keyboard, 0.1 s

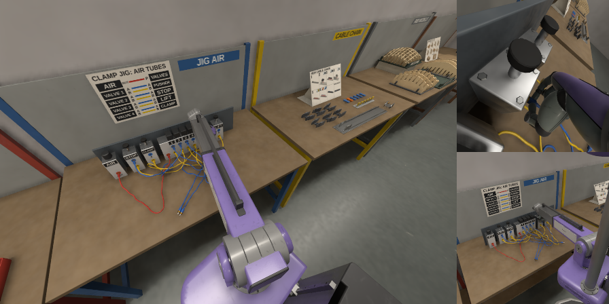R -136 748 822, -20 98 -6, 87 21 45, 0, tips 18 37 104, 20 58 104, 7 33 70, -8 29 64, -17 31 57. Base. Camera 838, 0 73 68, 100 0 0

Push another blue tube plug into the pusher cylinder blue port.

-
